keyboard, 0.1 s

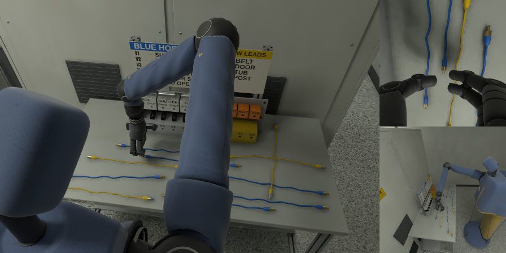R -223 1012 874, -1 100 0, -12 0 -99, 22, tips 0 -23 158, 15 22 160, -15 22 160. Base. Camera 1073, 0 71 71, 100 0 0

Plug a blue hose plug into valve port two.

> d4 f4 s1
